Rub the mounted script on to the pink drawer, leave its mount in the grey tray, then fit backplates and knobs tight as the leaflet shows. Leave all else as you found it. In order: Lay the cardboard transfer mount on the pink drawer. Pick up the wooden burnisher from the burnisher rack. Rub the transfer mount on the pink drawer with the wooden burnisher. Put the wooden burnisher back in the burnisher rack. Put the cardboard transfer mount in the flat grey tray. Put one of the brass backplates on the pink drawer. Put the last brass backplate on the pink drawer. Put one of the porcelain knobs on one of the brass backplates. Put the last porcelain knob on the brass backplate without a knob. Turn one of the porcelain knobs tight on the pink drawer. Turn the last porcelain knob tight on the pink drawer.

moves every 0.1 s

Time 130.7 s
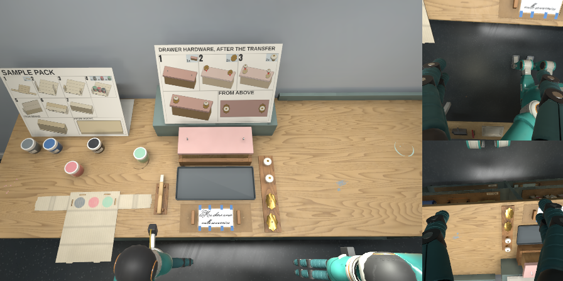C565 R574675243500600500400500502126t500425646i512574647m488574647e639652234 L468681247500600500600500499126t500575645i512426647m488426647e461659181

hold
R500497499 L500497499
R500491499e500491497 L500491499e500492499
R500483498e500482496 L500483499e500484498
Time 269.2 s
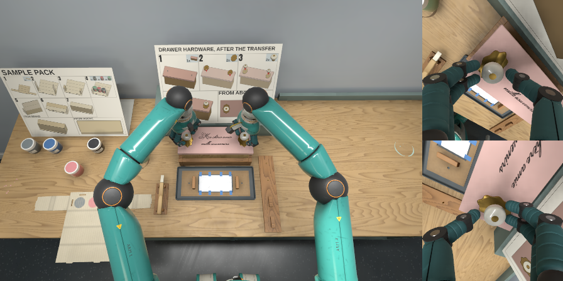C565 R532701348500600501442499581036t500473645i512526647m488526647e578659290 L480700349500600500568501573037t500528645i512474647m488474646e441653286

R501499500500441499500 L500500500500441500500
R500499500500441500500 L500500500500441500500
R499501500500441500500 L500501500500441500500
R499501500500441500500e499500500 L500500500500441500500
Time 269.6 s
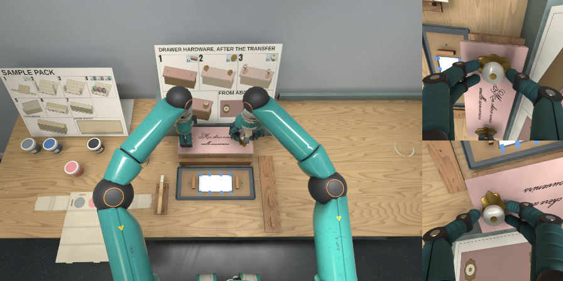C565 R532701347499600500400499507036t500473645i512526647m488526647e578660290 L480700349500600500487500599037t500528645i512474647m488474646e442650284

R499500500500441499500 L500500500500441500500
R500499500500440500500 L499499500500440500500
R500500500500441500500 L499499500500441500500e504492497
R501500500500440500500 L500500500500440500500
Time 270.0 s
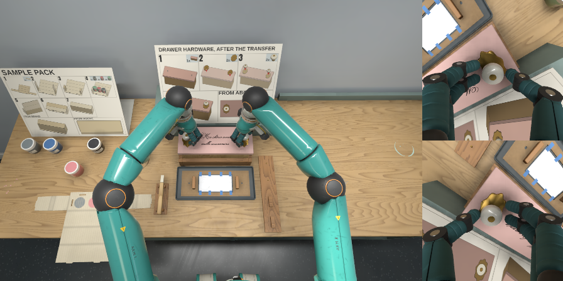C565 R532700347500600500432500426036t500473645i512526647m488526647e577661291 L479700348500600500414500552037t500528645i512474647m488474646e443647283

R500500500500440500500e499500500 L501500500500440500500
R500500500500441500500t500504500i500495500m500496500 L500500500500441500500t500496500i500505500m500503500
R500499500500441500500m500495500 L500499500500441500500t500495500m500504500
R500500500500445500500t500499500i500494500m500495500 L499500500500445500500t500495500i500506500m500504500
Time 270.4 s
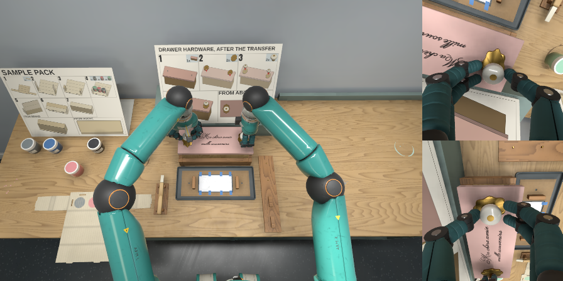C565 R532700347500600499513500401031t500474646i512523647m488522647e577662291 L480700348500600500406500467030t500525646i512478647m488477646e445644282

R499500500500465500500t500499500i500494500m500495500 L500500500500465500500t500495500i500506500m500504500
R500500499500487500500t500504499i500498499m500498499 L500500500500487500500t500501500i500504500m500504500
R501500500t500515496i500492497m500492497 Lt500501500m500504501
Rt500525491i500485494m500485494 Lt500493498i500505498m500503499
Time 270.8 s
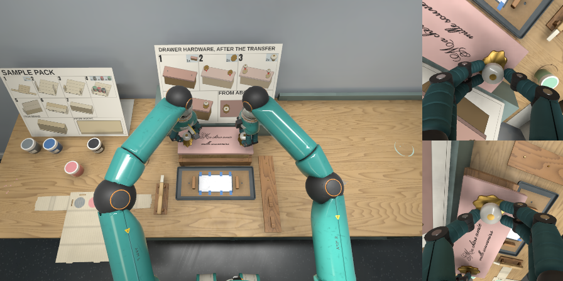C565 R532700347500600500534500406024t500476645i512517645m488517645e577662291 L480700348500600500415500448027t500525646i512481647m488480647e446644282

Rt500530486i500480492m500481492 Lt500481493i500513495m500510496
R501500499500504500500 L500500499500504500500t500471487i500520491m500518492
R501500499500524500500t500529487i500481492m500482493e501496499 L500499500500525500500t500473488i500519492m500517493e499500500
R501500499500547500500 L500499500500547500500t500480492i500515495m500512496
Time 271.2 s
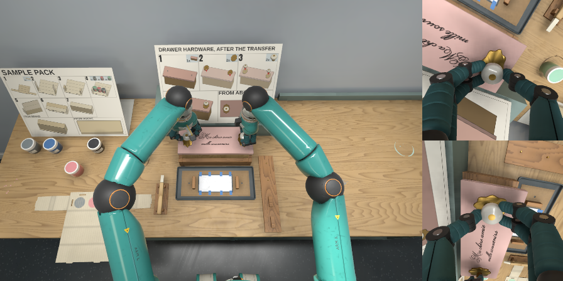C565 R532700347500600500511500401021t500478645i512516645m488516645e577662291 L479700348500600500404500471022t500521645i512482646m488482645e445644282

R501500498500558500500 L501499500500557500500t500481493i500514495m500511496
R501500498500560500500 L501499500500558500500t500479491i500516494m500513495
R501500499499560500500e500496498 L501499500500558500500t500477490i500518493m500515494
R501500498499560500500 L501499500500559500500t500475488i500520491m500517493
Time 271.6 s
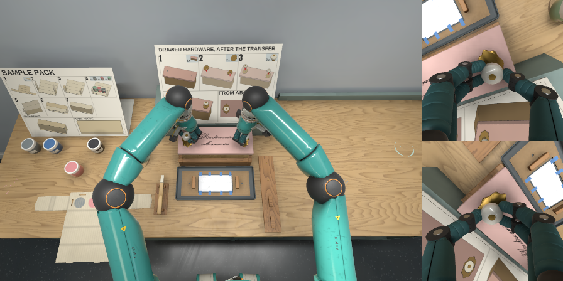C565 R531700347499600500439500421021t500478645i512516645m488516645e577661291 L479700348500600500411500545022t500521645i512482646m488482646e443647283

R502500498499559500500 L501499500500559500500i500520492
R502500498499559500500 L501499500500558500500t500475489e499504502
R501500498500560499500 L501499500500559500500
R501500497500560499500e501496499 L501499500500559500500i500521491
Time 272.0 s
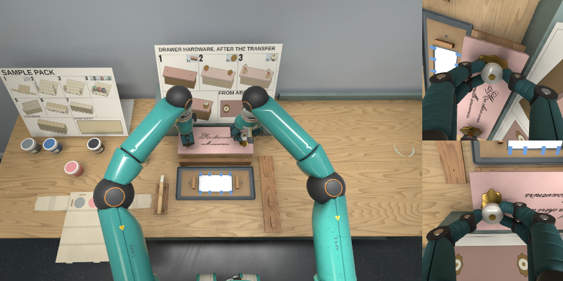C565 R532700348500600501400500508021t500479645i512517645m488516645e577660290 L480700349500600499489501599022t500520645i512482646m488482646e442649284

R501501497499560500500 L500499500500559500500
R501501497499560500500 L500499500501559500500
R500501498499560500500t500526488i500479491e499496499 L500499500501559499500
R500500498499559500500 L500500500500558500500
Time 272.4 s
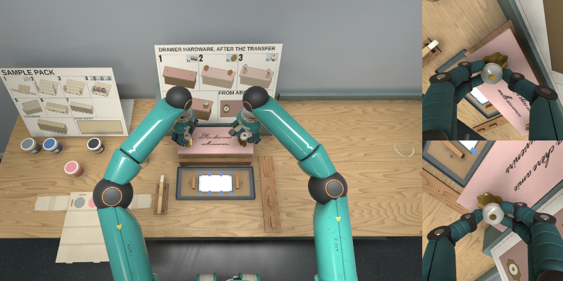C565 R532700348500600501434499575021t500480644i512518646m488517645e577659290 L480700349500600500561500579022t500520645i512482646m488481646e441652285

R500500498499560500500 L500500500500559500500e500503502
R500501498499560500500 L500500500500559500500
R500500498499560499500 L499500500500559500500
R500500498499560499500e499495497 L499500500500559500500
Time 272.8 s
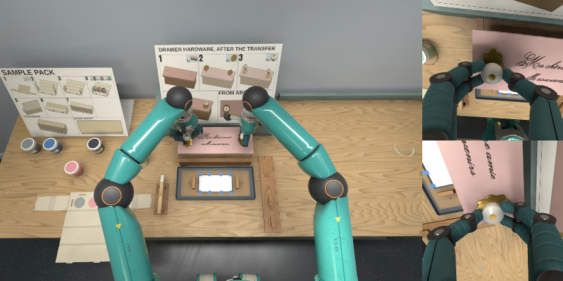C565 R533700348500600500526500596021t500480644i512518646m488517645e577658290 L480700348499600500600501493022t500520645i512482646m488482646e440654286

R501500498500560500500 L499500501500559500500
R501500498500560500500 L499500500500559500500
R501500498499560500500 L499499500500559500500
R501500498499560500500e499495498 L499499500500559500500e500502501
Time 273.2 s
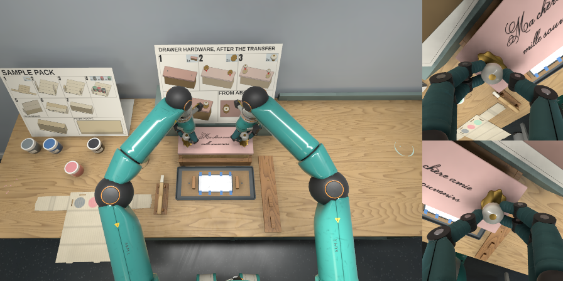C565 R533700347500600500591500541021t500479645i512518646m488517645e577657289 L480700348500600500558500418022t500521645i512482646m488482645e440656287

R501500498499560500500 L500500501500558500500
R501500498500560500500t500520492i500483494m500485494 L500500501500558500500t500481492i500515494m500512495
R501500498500560500500t500507498i500494499m500495499 L500500501500559500500t500493498i500505499m500504499
R501500498499556500500t500499500i500501500m500501500e499494497 L500500501500556500500t500501500i500499500m500499500
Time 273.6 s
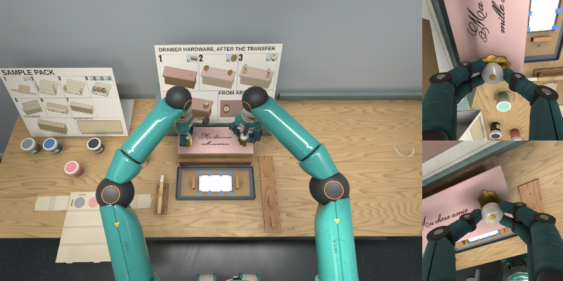C565 R533700347500600500594500466022t500478645i512517646m488516645e577655289 L480700348500600500485500401023t500522645i512482646m488482645e440658287

R501500498499536500500t500499499i500503500m500503500 L500500500500535500500t500502500i500498500m500498500
R500500499500514500500t500499499i500504500m500504500 L500500500500513500500t500502500i500496500m500496500
Rt500498499i500505500m500505500 Lt500503500i500496500m500496500
Lt500504500i500494500m500495501
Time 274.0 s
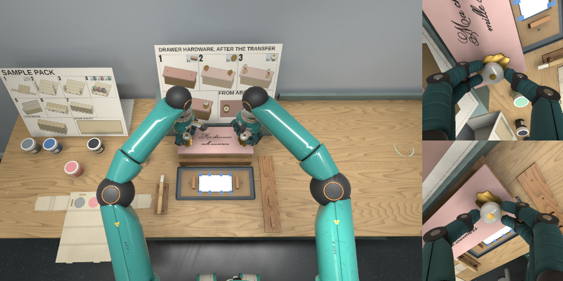C565 R533700347500600500579500439030t500474645i512522646m488521645e576654288 L480700348500600500455500411031t500525645i512478646m488478646e440659288

Lm500496501
R500500499500496500500 L500500500500496500500t500501500m500497501
R500500500500475500500 L500500500500475500500
R500500500500453500500 L500500500500453500500e500494497
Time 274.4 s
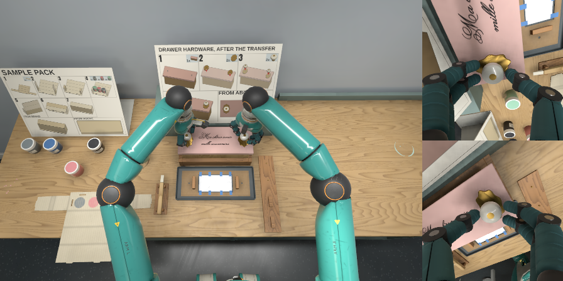C565 R533700347500600500592500461033t500473644i512523646m488522645e577654288 L480700348500600500479500402036t500527645i512474647m488475647e440658288

R499501500500443500500 L500500500500442500500m500499500
R500501500500442500500t500501501i500502501m500503501 L500500499500441500500
R500500500500441500500t500500501e500503502 L501501500500441500500
R500500500500440500500i500503501m500504501 L500500500500441500500
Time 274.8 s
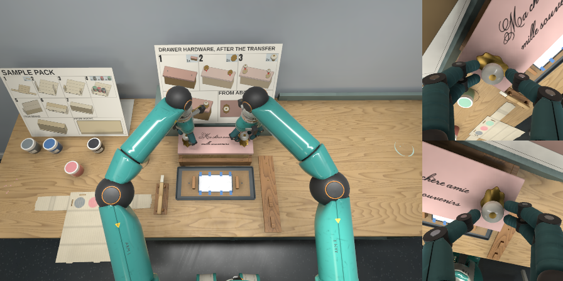C565 R533700347500600500594500535034t500474645i512524647m488524646e577656289 L480700348500600500553500415036t500527645i512474647m488474647e440656287

R500500500500440500500t500499500i500502500 L500500500500440500500
R500501500500440500500e499502502 L500500500500440500500
R499500500500441500500 L500500500500441500500
R499500500500441500500 L500500500500441500500e501493497
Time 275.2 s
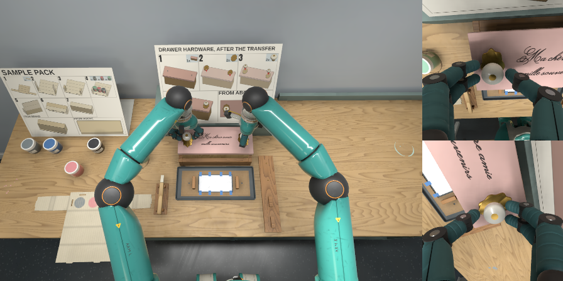C565 R533700347500600500521500598037t500473645i512526647m488526646e577657289 L480700349500600500600500499036t500527645i512474647m488474647e440655286

R500500500500441500500 L500499500500441500500
R500500500500440500500 L500499500500440500500
R501501500500440500500e500501501 L500500500500440500500
R500500500500440500500 L500500500500440500500
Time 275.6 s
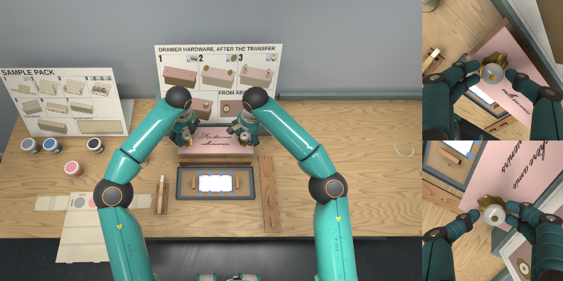C565 R532701348500600500437500577037t500473645i512526647m488526646e577659290 L480700349500600500563500578036t500527645i512474647m488474647e441652285

R500500500500441500500 L500499500500441500500e503492497
R500501500500441500500 L500500500500441501500
R500501500500440500500 L500500500500440500500
R500500500500440500500e499502501 L500500500500440500500
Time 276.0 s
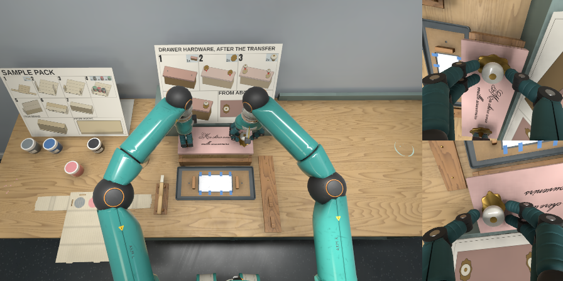C565 R532701347499600500400499500037t500473645i512526647m488526646e577660290 L480700349500600500480500598036t500527645i512474647m488474647e442650284

R500500500500441500500 L499500500500441500500
R500500500500440500500 L500499500500440500500
R500500500500440500500e499500500 L500500500500440500500
R500499501500440500500 L500500500500441500500
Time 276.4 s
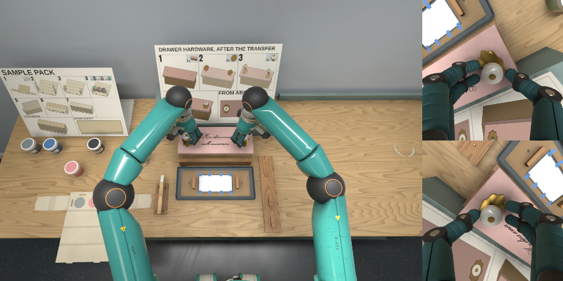C565 R532701347500600500438499422037t500473645i512526647m488526646e577661291 L479700348500600500411500546036t500527645i512474647m488474647e443647284

R500499500501441500500 L500500500500441500500e506491497
R500501500500441500500t500504500i500496500m500496500 L500500500500441500500t500496500i500504500m500504500
R501500500500441500500i500495500 L501500500500441500500t500495500i500505500m500505500
R499500500500445500500t500504500i500495500m500495500e499500500 L500501500500445500500m500505500
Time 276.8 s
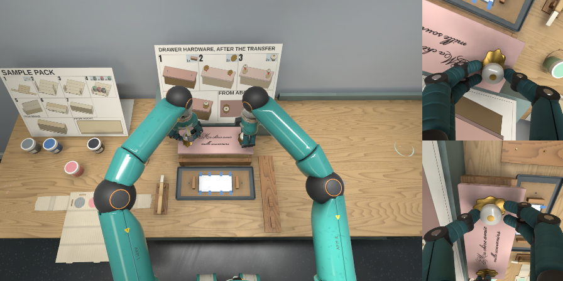C565 R532701347500600500520500402032t500474646i512523647m488523646e577662291 L480700348500600500408500461030t500524645i512477647m488477647e445644282

R499500500500465500500t500499500i500495500m500495500 L500500500500465500500t500498500i500505500m500505500
R499500499i500495500m500496500 Lt500501500i500505500m500505500
R500500499500498500500t500503499i500498499m500499499 L500500500500498500500t500493498i500504499m500505499
Rt500514496i500493497m500493497 L500500500t500482493i500511495m500512495
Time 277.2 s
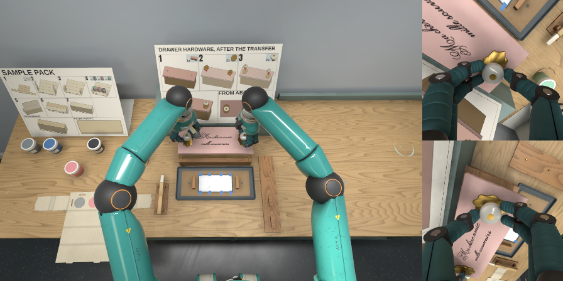C565 R532701347500600500540500409028t500474645i512519646m488519646e577662291 L480700348500600500418500442025t500523645i512481646m488481647e446643282

Rt500524491i500486494m500486494 Lt500471487i500518492m500519492
R501500500500504500500t500530487i500481492m500481493 L500500500500504500500t500472487i500519492m500520492
R501500499500525500500i500481492m500484494 L500499500500525500500t500472486i500520492m500520491
R501500499500547500500t500528487i500480492m500483494 L501499500500547499500t500472487
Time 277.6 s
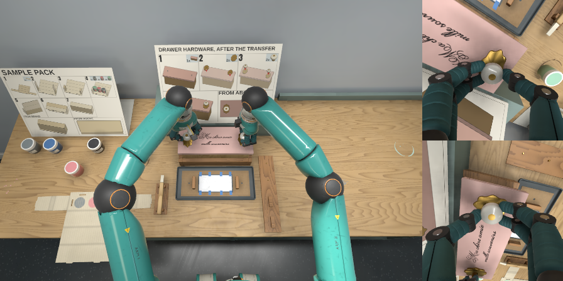C565 R532701347500600500517500401022t500477645i512517645m488515644e577662291 L479700348500600500406500465021t500520644i512482645m488482646e446644282

R501500499500557500500m500484494e502498499 L501499500500556499500
R501500499500559500500 L501499500500558500500
R502500499499560500500 L501499499501559500500
R502500498499560500500e501496499 L501499499500559500500e496504500
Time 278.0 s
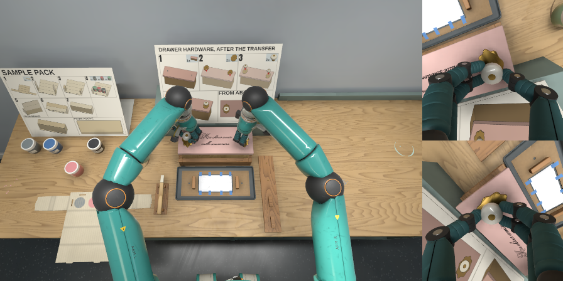C565 R531701348499600500444500417022t500478645i512517645m488515645e577662291 L479700348500600500408500539021t500520645i512482646m488482646e443647283

R502500498500560500500 L500500500500559500500
R502500498500559500500 L501500500500558500500
R502500498499559500500 L501500500500558500500
R502501498499559499500e499496499 L500500500500558500500
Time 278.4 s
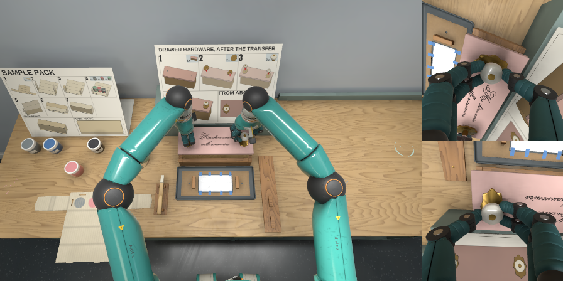C565 R532701348499600501400499501021t500478644i512517645m488516645e577661290 L480700349500600499482501598021t500520644i512481646m488481646e442649284

R501501497499560499500 L500500500500559500500
R501501497499560500500i500479491m500482492 L500500500500559500500t500475488
R501501498499559500500 L500500500500559500500e499503501
R500501498499560500500 L500500500500559500500
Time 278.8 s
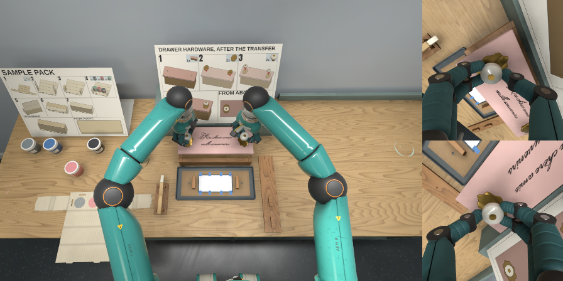C565 R532701348499600501437499577021t500479644i512518646m488516645e577659290 L480700349499600500564501577021t500520644i512481646m488481646e441652285

R500501498499560499500e500496497 L500500500500558500500
R500501498499560499500 L500500500500559500500
R500501498500559499500 L499500500500558500500
R500501498500559500500e501496499 L499500500500558500500
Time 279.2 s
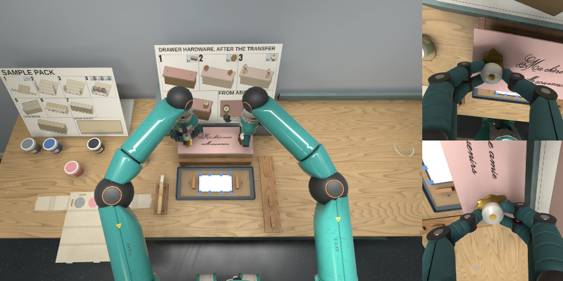C565 R533701348500600501520499598021t500479644i512518646m488516645e577658290 L480700348499600500600501499021t500520644i512481646m488481646e441654286

R500500498499559500500 L499500500500559499500
R500500498499559500500 L499500500500559499500e498503501
R500500498499560500500 L499500501500559500500
R500500498500560500500 L500500501500559500500
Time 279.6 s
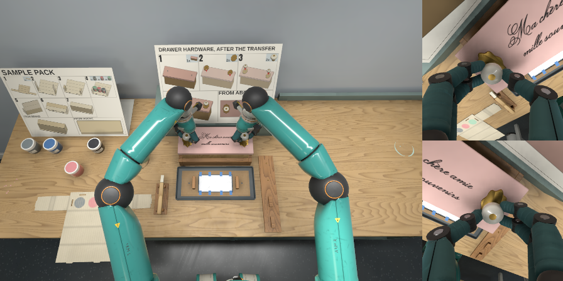C565 R533701347500600500583500556021t500479644i512518646m488516645e577657289 L480700348500600500571500430021t500520645i512482646m488482646e440656287

R500500498500560500500e500494498 L500500501500559500500
R500500498499560500500t500520492i500483494m500486495 L500500501500559500500t500480491i500516494m500516494
R500500498499560500500t500507498i500494499m500495499 L500500501500559500500t500493498i500505499m500505499
R500501498500556500500t500499500i500501500m500501500 L500500501500555500500t500501500i500499500m500499500e500501500
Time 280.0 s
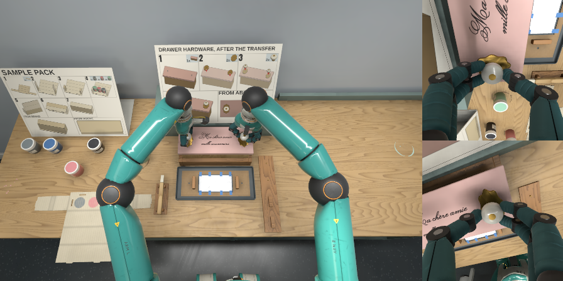C565 R532701347500600500593500462023t500477645i512518646m488516645e576655289 L480700348500600500481500402023t500522645i512481646m488482646e440658288

R500501498500535500500t500498500i500502500m500502500 L501500500500534500500t500501500i500498500m500497500
Rt500498499i500504500m500504500 L501500500500513500500t500502500i500496500m500496500
R500501500500503500500t500498499i500504500m500504500 Lt500503500i500496500m500496500
Lm500497500
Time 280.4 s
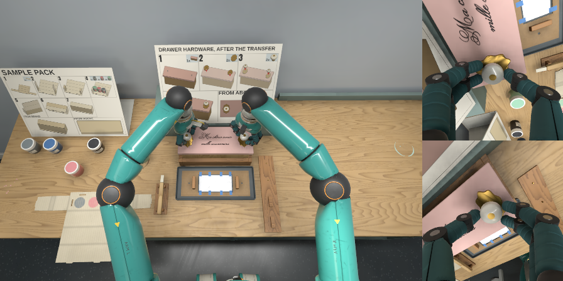C565 R532701346500600500583500444030t500474644i512522646m488520645e577655288 L480700348500600500461500408030t500525645i512477646m488478646e440658287

Rm500502500 L500500500
R500500500500496500500 L500500500500496500500i500498500m500498500
R500500500500475500500t500501501i500502500m500503501 L500500500500475500500t500501500i500498500m500498500
R500500500500453500500t500500501i500503500m500504501e501501500 L500500500500453500500i500498500m500498500
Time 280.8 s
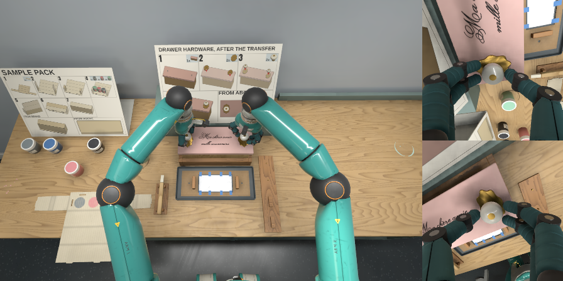C565 R532701347500600500591500458032t500473644i512523646m488521645e577655289 L480700348500600500476500403033t500526645i512475646m488476646e440658287

R500500500500443500500m500504501 L500500500500443500500t500501500
R500499500500441500500t500499501i500502501m500503501 L500500500500440500500t500501500
R500499500500441500500e500502501 L500500500500441500500
R500500500500440500500t500499500 L500500500500441500500e500494497
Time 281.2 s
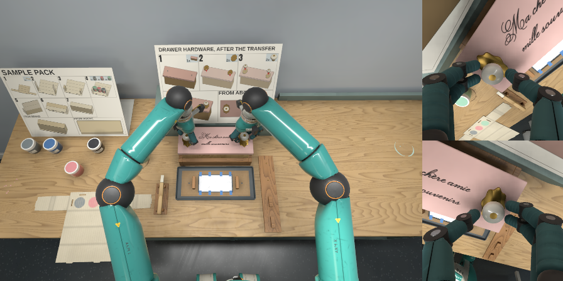C565 R533701347500600500591500541036t500473646i512526647m488525646e577656289 L480700348500600500558500419036t500527645i512474646m488474646e440657287

R500500500500440500500m500501500 L499500500500440500500
R500500500500440500500 L500499500500440500500
R500500500500441500500 L500501500500441500500
R500500500500441500500e499501500 L500500500500441500500e500493497
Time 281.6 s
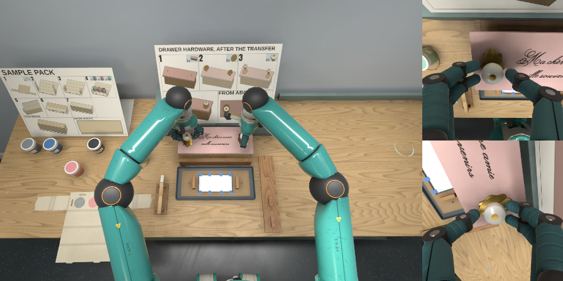C565 R533701347500600500514500599037t500472645i512526647m488526646e578658290 L480700349500600500600500506036t500527645i512474646m488474646e440655286

R500500500500441500500 L500500500500441500500
R500499500500441500500 L500499500500441501500
R500501500500441499500 L500501500500440500500
R500501500500440500500e500500500 L500500500500440500500
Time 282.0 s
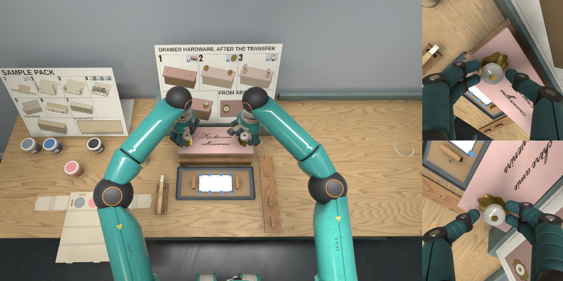C565 R532701348500600500432500573037t500472645i512526647m488526646e577659290 L480700349500600500558500581036t500527645i512474646m488474646e441652285

R500500500500440500500 L500499500500440500500
R500499500500440500500 L501499500500440500500e504492497
R500500500500441500500 L500500500500441500500
R500500500500441500500 L500500500500441500500
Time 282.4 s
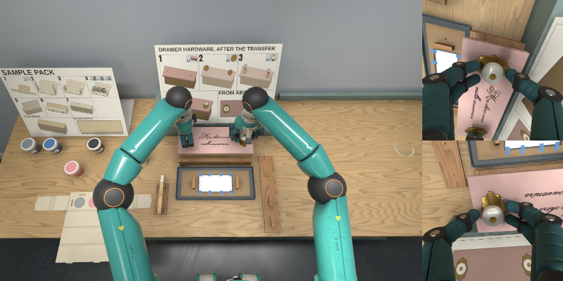C565 R532701347500600500400500504037t500472645i512526647m488526646e577660290 L480700349500600500484500599036t500527645i512474646m488474646e442649284

R500500500500441500500 L500500500500441500500
R500500500500441500500e500501500 L500500500500441500500
R500500500500441500500 L500500500500441500500
R500500500500441500500 L500500499500441500500
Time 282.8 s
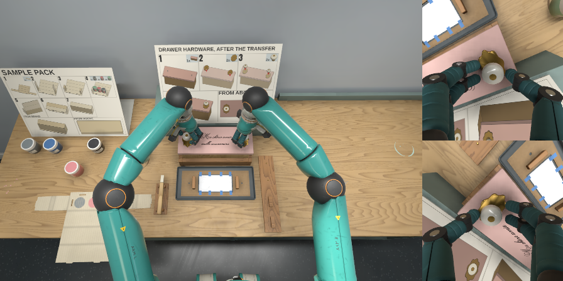C565 R532701347500600500442499418037t500472645i512526647m488526646e577661291 L480700348500600500408500540036t500527645i512474646m488474646e443647284

R500501500500441500500e500500500 L500500500500441500500e505492497
R500500500501440500500t500504500i500495500m500496500 L500500500500441500500t500497500i500503500m500503500
R500499500501441500500t500505500i500494500m500495500 L501500500500441500500t500496500i500504500
R501500500500444500500t500502500i500494500 L500500500500444500500t500496500m500504500
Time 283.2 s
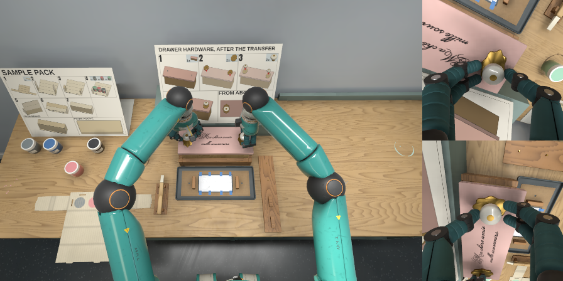C565 R532701347500600500527500404032t500474646i512522647m488523646e578662291 L480700348500600500411500454031t500525645i512477646m488477646e445644282

R500500500499465500500t500499500i500494500m500495500 L500500500500465500500t500496501i500504501m500504501
R499500500500488500500m500495500 L500500500500488499500t500501500i500504500
Rt500505499i500497499m500498500 L500500500i500504500m500504500
R501500500500500500500t500516495i500491496m500492497 Lt500495498i500502499m500502499
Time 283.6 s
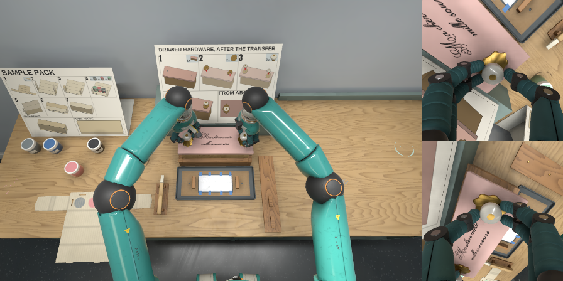C565 R532701347500600500546500411027t500474646i512518647m488519646e577663291 L480700348501600500422501437028t500525645i512480646m488480647e445644282

Rt500524492i500485494m500487495 Lt500483495i500509497m500509497
R500500500500504500500t500519493i500488495m500490496 L500500500500504500500t500473489i500517493m500517493
R501500499500525500500t500520492i500486495m500489496e501497500 L500499500500525500500t500471486i500520491m500520491
R501501499500547500500t500523491i500483494m500487495 L501500500500547500500
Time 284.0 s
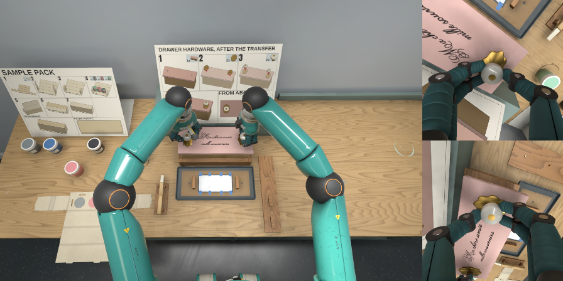C565 R532701347500600500523500403022t500477645i512517646m488516645e577662291 L479700348501600500409500458022t500521645i512482645m488482646e445644282

R501501499500558500500t500526489i500482492m500485494 L501500500500558500500t500472487i500521492m500521492
R501501499499561500500t500528487i500480491m500483493e500497499 L501499500500560500500e498505502
R501501499499561500500 L501500500500561500500
R501501498499561500500 L501500500500560500500
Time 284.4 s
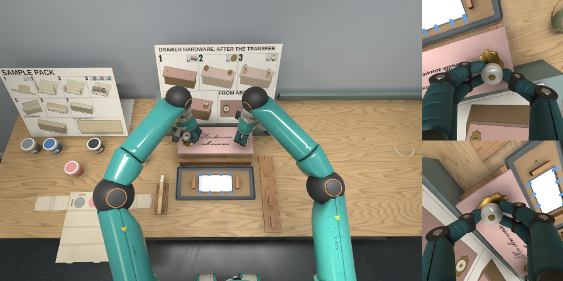C565 R531701347499600500440500420022t500477645i512516646m488516645e577661291 L479700348500600499410501544021t500520645i512482646m488482646e444647283

R501501498499561500500 L501500500500560500500
R502501498499560500500e502497499 L501500500501560500500
R502501498499561500500 L501500500500560500500
R502500497499560499500 L501500500500559500500t500474488m500520492
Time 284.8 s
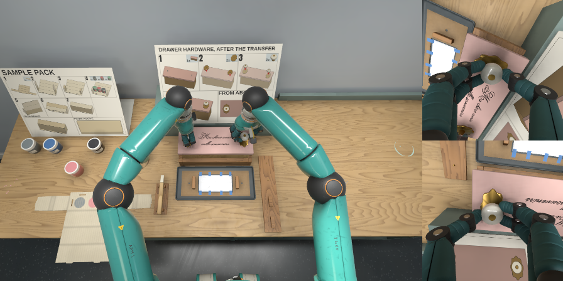C565 R532701348499600501401499485022t500478645i512517646m488516645e577660290 L479700349500600499467501594021t500520645i512482646m488482646e442650285

R501501497499561500500e501497499 L501500500500560500500e498503501
R501501497500561500500 L500500500500560500500
R501501497500561500500 L500500500501560500500
R501501498499560500500t500525488i500478491m500481492 L500501500501559500500t500475489i500520492
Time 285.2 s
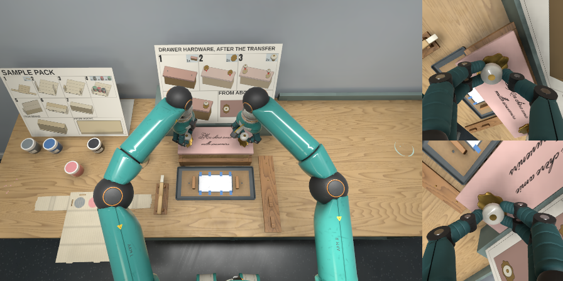C565 R532701348500600501435499576021t500479644i512518646m488518645e578659290 L480700349500600500562500578021t500520645i512482646m488481646e441652285

R500501498499560500500e498495499 L500501500500559500500
R500501498499560500500 L500501500500559500500
R500501498499560500500 L499501500500559500500m500519492
R500501498499560500500 L499501500500560500500t500476489e498503501
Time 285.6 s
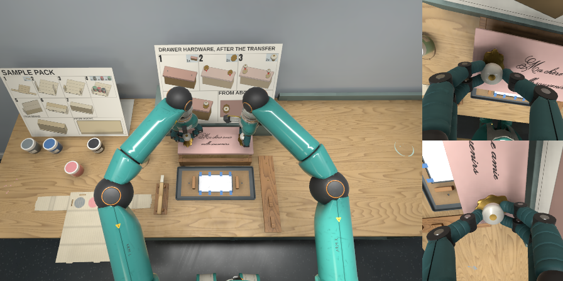C565 R533701348500600501517499598021t500479644i512518646m488517645e578658290 L480700348499600500600501502021t500520645i512482646m488482646e440655286

R500501498499561500500 L499501500500560500500i500519492
R500501498499561500500e499495498 L499500500500560500500
R500501498499561500500 L499500501500560500500
R500501498499560500500 L500501501500559500500
